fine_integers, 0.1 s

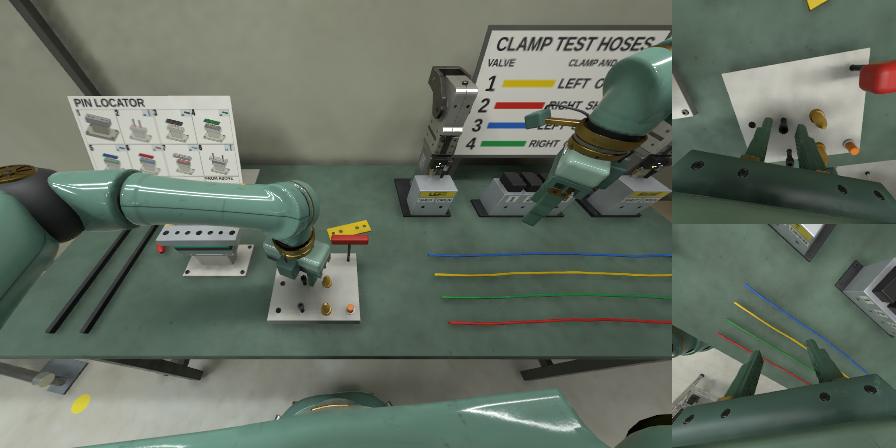R 401 -404 201, 0 -1 -100, 69 -72 0, 61. L 376 41 58, 0 0 -100, -47 -88 0, 33. Base. Camera 149 -8 501, 63 -6 -77, -10 -100 0
40138,-40415,20093,29094,11705,-72,6090,37571,4134,5807,-30487,7560,67,3272,0,0,0

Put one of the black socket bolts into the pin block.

40141,-40406,20089,29105,11700,-52,6090,37506,4129,5764,-30475,7557,-60,0,-8,-10,-3
